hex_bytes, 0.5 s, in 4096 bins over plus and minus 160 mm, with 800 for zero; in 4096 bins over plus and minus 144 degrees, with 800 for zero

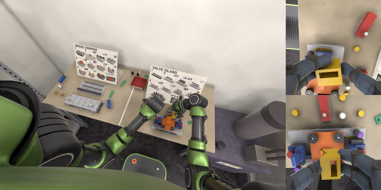R 212 794 320, -1 100 0, 97 1 -22, 12, tips 0 -15 144, 12 14 145, -12 13 146. L 80 792 354, 0 100 0, 28 0 96, 18, tips 0 17 144, 12 -11 145, -12 -25 146. Base. Head 16 59. Camera 974, 0 86 52, 100 0 0

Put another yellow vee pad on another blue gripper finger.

800800800800800800FFF800800800800800800800800800800800800800800800FA98008008008008008008008008007185D9801800800
